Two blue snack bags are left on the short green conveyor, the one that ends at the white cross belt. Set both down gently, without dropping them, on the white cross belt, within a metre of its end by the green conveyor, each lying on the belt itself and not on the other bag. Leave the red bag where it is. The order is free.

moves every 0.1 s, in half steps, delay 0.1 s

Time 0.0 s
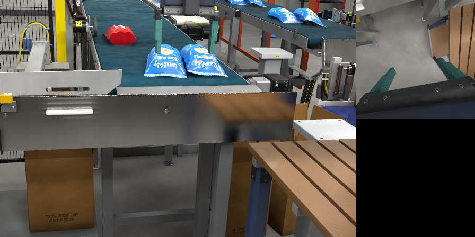C519 R505553513500600500598500521110e617443536

hold
R502502520
R507508554
R512512591
R517518619
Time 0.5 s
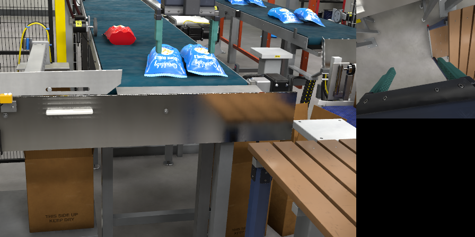C519 R505554518500600500598500522110e617443536

R518520637
R519520645
R521520647
R521520649500502500500
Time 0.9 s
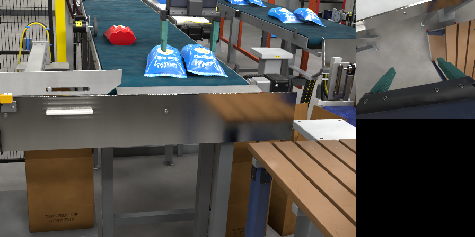C519 R508557538500600500598500521110e620442540

R521522649
R521522649
R519522649
R519520649
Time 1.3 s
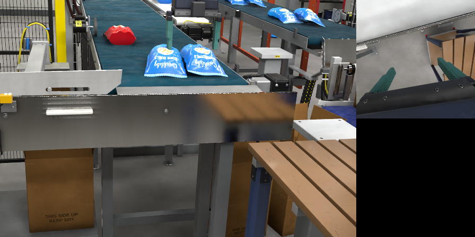C519 R511561562500600499598500521110e620442545

R519522649502502500500
R521522649e476508524
R521522649
R521522649
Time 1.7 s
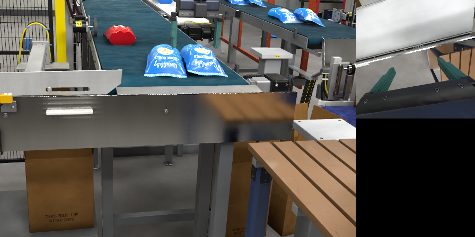C519 R514564585500600500598500520110e617443549

R521520649500502500500
R521522649
R521522649
R519520649
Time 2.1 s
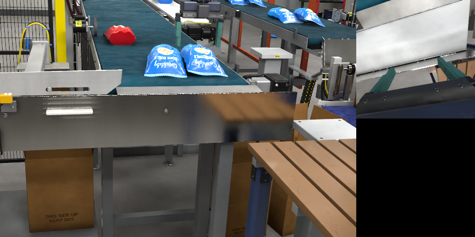C519 R517567608500600499598500519110e612445555

R519522649
R519522649502502500500
R521522649
R521522649
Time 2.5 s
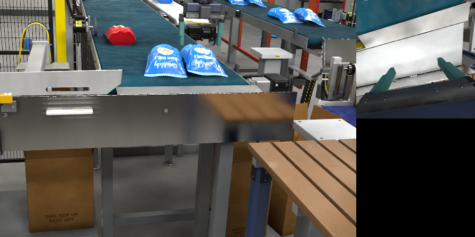C519 R520571631500600499598500519110e605448563

R521522649e455532564
R521522649e454536568
R519522647e456540572
R521520649e459542578
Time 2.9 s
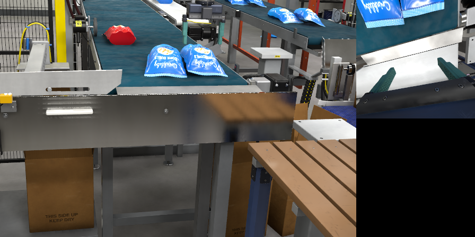C519 R523574654500600500598500518110e598453573

R521522649500502500500
R521522649
R519522649
R519522649
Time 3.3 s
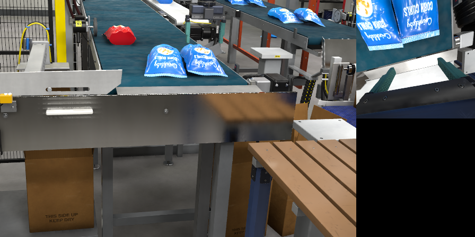C519 R526577677500600499598500518110e592460586

R519522649
R521522647
R521520641502502502500
R519520629
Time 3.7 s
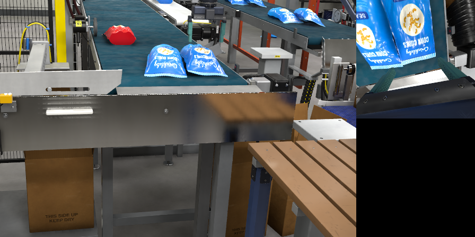C519 R529581700500600499598500518110e588469601

R515514599
R507510562
hold
R501500510
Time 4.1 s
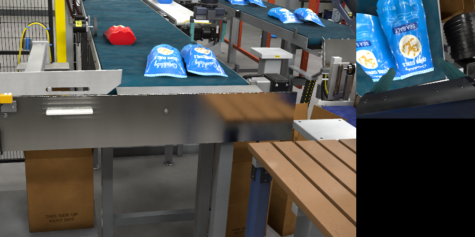C519 R531583715500600500599500517110e586478612

hold
hold
R488524525
R478550548
R471582561500502500500e459578558
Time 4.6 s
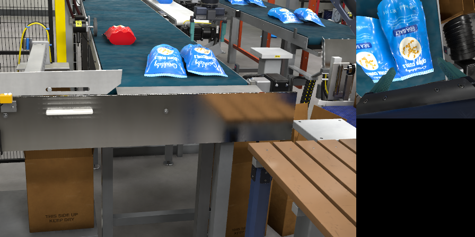C519 R531583716500600500599500517110e586479613

R473596557
R479594540500502500500
R490584525
R497570510
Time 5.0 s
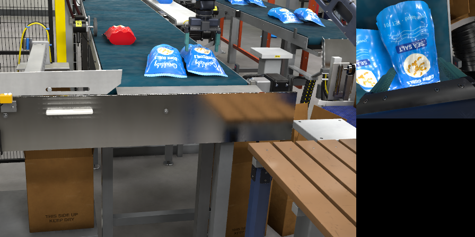C519 R527597725500600500599500516110e580491622

R498560504500500500460
R500548502500500500490
R500538500500500500490
R500524500500500500490
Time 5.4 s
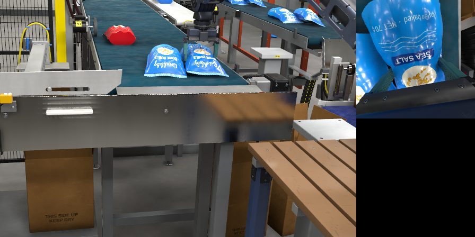C519 R526606726500600500599500516110e578495625

R500516498500500500490
R500510500500500500490
R500510500500500502490
R500508500500500502490
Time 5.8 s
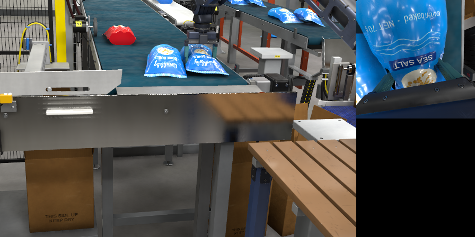C519 R526608726501600500599500516100e578496626

R500510500500500502490
R500510498500500500490
R500506498500500500490
R500494498500500500490
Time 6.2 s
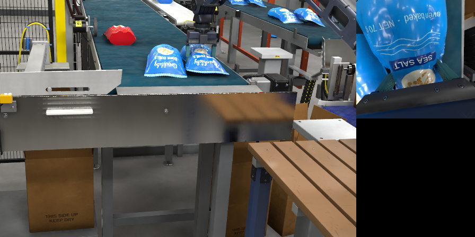C519 R526608727500600500599500516083e578496626

R500476500500500500490
R500448500500500500490
R500422500500500500490
R500406500
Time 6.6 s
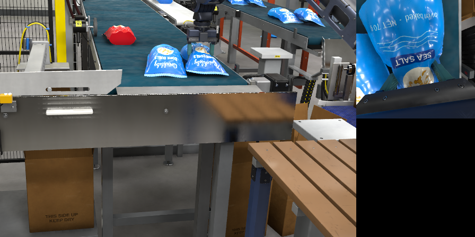C519 R526605726500600500599500515077e578495625

R500404500
R500428500
R500458500500500500490
R500482500500500500490
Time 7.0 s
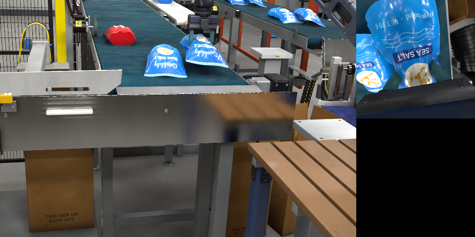C519 R526591726500600500599500515068e581490622

R500494500500500500490
R500498500500500500490
R500498498500500500490
hold
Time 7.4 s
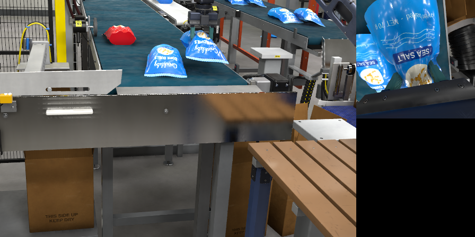C519 R526590726500600500599500515060e581489622

R500498500500500500490
R500500500500500500490
R500500500500500500490
R500500500500500500490
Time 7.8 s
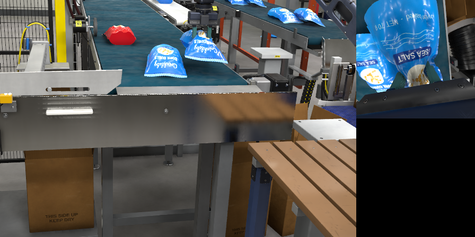C519 R526589726500600500599500515044e581489622

R500498500500500500490
R500498500500500500490
R500498500500500500490
R500498500500500500490
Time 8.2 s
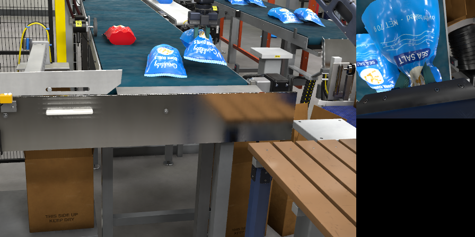C519 R526589726500600500599500515030e581489622

R500488498
R499456494
R498424480500504500500
R493406448500512500500
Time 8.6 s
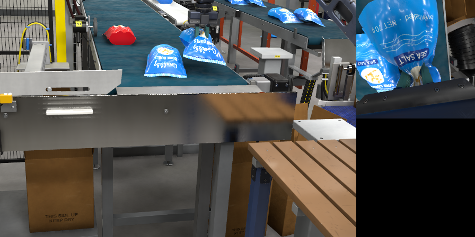C519 R526588726500600500599500515024e582489621

R491412417500524500500
R486432393500536500500
R485456379500546500500e499430400
R485478373498550500500e497438398
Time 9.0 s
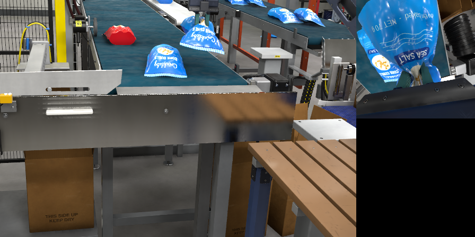C519 R525574716500600501600500505024e584479611

R485490371498552500500
R486496369498552500500
R486498369500552500500
R486498369500554500500
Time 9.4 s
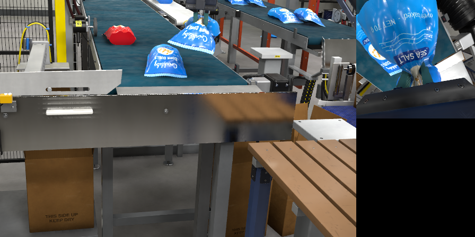C519 R522572696500600500598500478024e583469596

R484498369500554500500
R485498371500554500500
R485498371500552500500
R485498371498552500500
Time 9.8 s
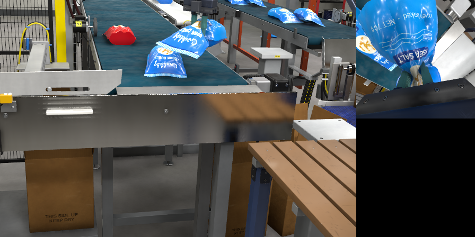C519 R520572676500600500587501451024e585462581

R484500369498552500500
R486498369498552498500
R484500369500552498500e519474418
R485500371500554498500e521476420
